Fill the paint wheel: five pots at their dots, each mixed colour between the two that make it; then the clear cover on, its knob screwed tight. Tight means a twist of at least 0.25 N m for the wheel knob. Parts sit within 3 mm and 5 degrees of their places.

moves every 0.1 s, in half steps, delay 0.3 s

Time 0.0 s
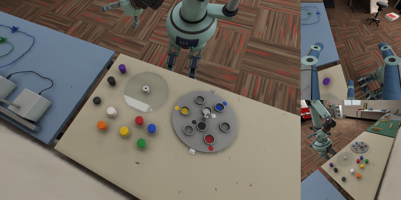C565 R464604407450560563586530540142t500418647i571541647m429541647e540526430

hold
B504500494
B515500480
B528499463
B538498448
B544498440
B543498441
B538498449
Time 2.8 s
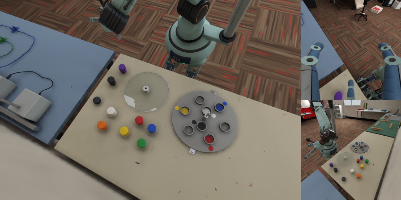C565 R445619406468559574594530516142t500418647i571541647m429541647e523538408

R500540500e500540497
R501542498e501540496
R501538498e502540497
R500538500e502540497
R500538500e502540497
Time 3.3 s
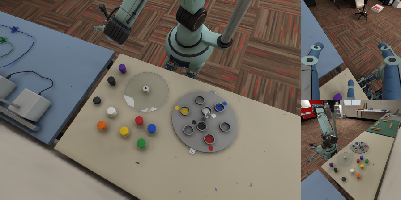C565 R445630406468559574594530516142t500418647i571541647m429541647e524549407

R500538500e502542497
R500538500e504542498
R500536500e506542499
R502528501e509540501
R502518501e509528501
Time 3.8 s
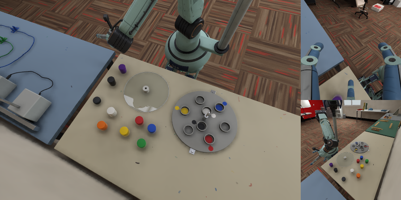C565 R445641406468560574594530516142t500418647i571541647m429541647e524560406

hold
R499500502
hold
hold
hold
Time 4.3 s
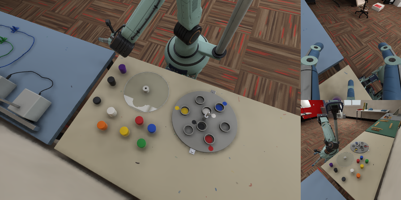C565 R445645406468560574594530516142t500418647i571541647m429541647e526568406

R499490484500496500500t500505500i496498500m504498500
R495478469497496505500t500511500i491495500m509495500
R493484458482506522500t500511500i490494500m510494500
R493496454465520539500t500509500i491495500m509495500
R494504459453532550500t500507500i491495500m509495500
R494506467448542554500t500505500i491495500m509495500
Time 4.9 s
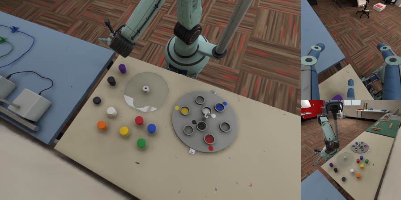C565 R445643403466560572593532517137t500424647i566538647m434538647e526568406

R495506472443548553500t500505500i491495500m509495500
R494506477441550549500t500506500i491495500m509495500
R496506478440552544500t500507500i497498500m503498500
R496506478439554542500t500508500i493496500m507496500
R496506478438556540500t500508500i496498500m504498500
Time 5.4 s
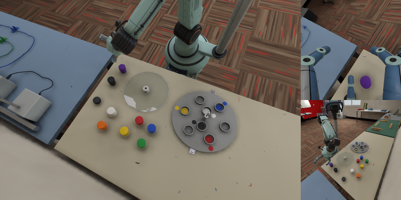C565 R443644392457570557567567468106t500436647i552530647m448530647e530567409

R496508478437558534500t500508500i492495500m508495500
R496508478438558530500t500508500i496498500m504498500
R496508478438560525500t500507500i492495500m508495500
R495506479436562521500t500509500i496497500m504497500
R495506479436562518500t500505500i495497500m505497500
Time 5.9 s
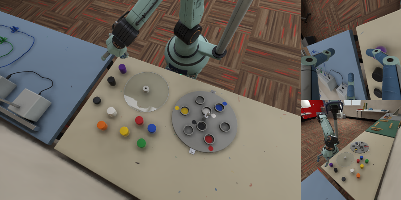C565 R441646385452580536510546412085t500448647i543525647m457525647e534565413

R498508479435564516500t500501499i499500499m501499499
R498510479436564511500t500505498i492496498m508496498
R496508478437564507500t500501500i499500500m501500500
R495508479437564502500t500505499i495497499m505497499
R495510479437566500500t500500501i502501501m498501501
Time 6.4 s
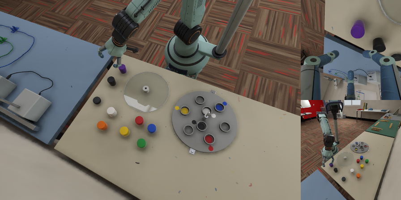C565 R440648378451586515451486414068t500458647i536521647m464521647e538565415

R496510478437564495500
R496510478436564490500
R496510475438564488500
R491514467438564484500
R492520460443556480500
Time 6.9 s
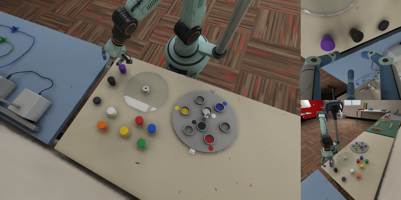C565 R439651372452587492415451479062t500460647i533519647m467519647e540565416

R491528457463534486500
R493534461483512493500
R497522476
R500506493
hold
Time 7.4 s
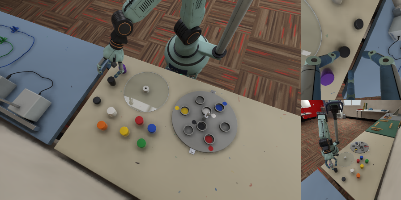C565 R437655362455585472417471547063t500460647i534520647m466520647e536565413

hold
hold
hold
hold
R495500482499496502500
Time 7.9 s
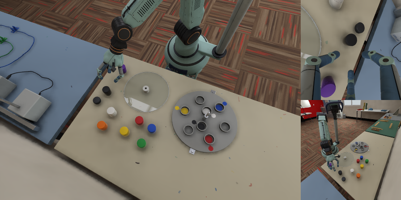C565 R437658358456585470417473548063t500460647i534520647m466520647e533566412

R489500463499494502500
R484500450500492500500
R483498441500492500500
R485498448499492502500
R489500460
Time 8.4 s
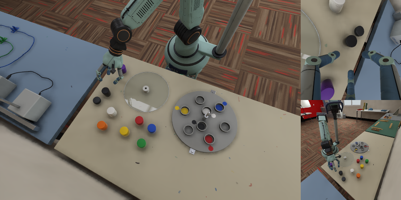C565 R435658355456584469416473546063t500460647i534520647m466520647e531566411

R495500479
R497500493500498500500
hold
R500500500
R501504498t500501500i499499500m501499500
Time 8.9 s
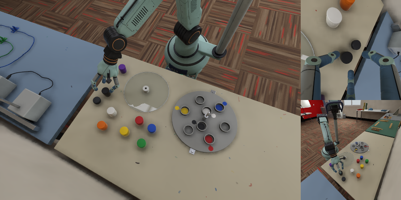C565 R432658343457584467414473542063t500460647i534520647m466520647e525568406

R496520495t500505499i494496499m506497499
R492538494497502500500t500505500i496498500m504498500
R493544495t500504499i495497499m505497499
R498540499500500500500t500500501i499500500m500499500
R500524500t500500501
